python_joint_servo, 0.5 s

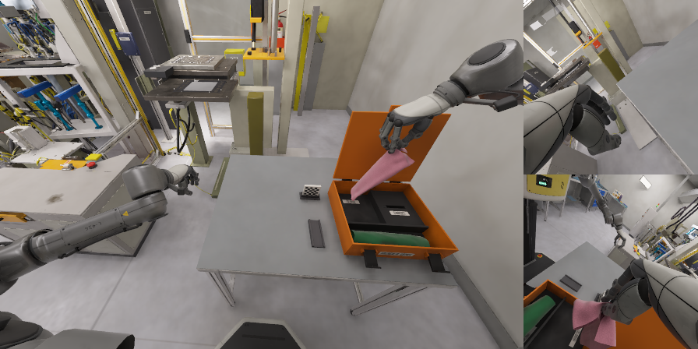R joints 109 83 -123 85 -23 69 87, 578 -348 1150, 1 1 -100, 0 100 1, 0, tips 16 38 134, 24 52 135, 6 52 135, -11 51 132. L joints 19 65 -38 132 21 -67 62, 570 303 938, 18 -1 -98, -98 7 -18, 27, tips 15 -29 134, 25 -72 135, 6 -72 135, -11 -72 132. Torso joints 748. Base. Camera 137 4 1450, 71 4 -70, 6 -100 0
right.servo_j([1.909, 1.448, -2.146, 1.483, -0.409, 1.198, 1.510])
right.gripper.move(0.000)
right.move_thumb(0.016, 0.038, 0.134)
right.move_index(0.024, 0.052, 0.135)
right.move_middle(0.006, 0.052, 0.135)
right.move_ring(-0.011, 0.051, 0.132)
left.servo_j([0.328, 1.131, -0.656, 2.302, 0.360, -1.164, 1.084])
left.gripper.move(0.027)
left.move_thumb(0.015, -0.029, 0.134)
left.move_index(0.025, -0.072, 0.135)
left.move_middle(0.006, -0.072, 0.135)
left.move_ring(-0.011, -0.072, 0.132)
torso.move(0.748)
base.move(0.000, 0.000, 0.000)

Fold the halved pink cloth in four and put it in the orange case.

right.servo_j([1.769, 1.468, -2.116, 1.348, -0.410, 1.271, 1.361])
right.move_thumb(0.018, 0.055, 0.128)
right.move_index(0.022, 0.042, 0.131)
right.move_middle(0.006, 0.047, 0.133)
left.servo_j([0.329, 1.132, -0.655, 2.303, 0.362, -1.166, 1.084])
left.gripper.move(0.028)
left.move_middle(0.006, -0.073, 0.135)
left.move_ring(-0.011, -0.072, 0.131)
torso.move(0.747)
